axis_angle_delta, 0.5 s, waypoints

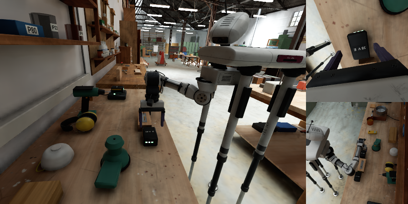R 594 198 102, -1 14 -99, 100 1 -1, 96. Camera 678 800 465, -13 -92 -37, -99 12 5

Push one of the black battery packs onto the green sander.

position: 0.6 -0.5 -7.0; rotation: -0.02 -0.54 -0.84 1.0
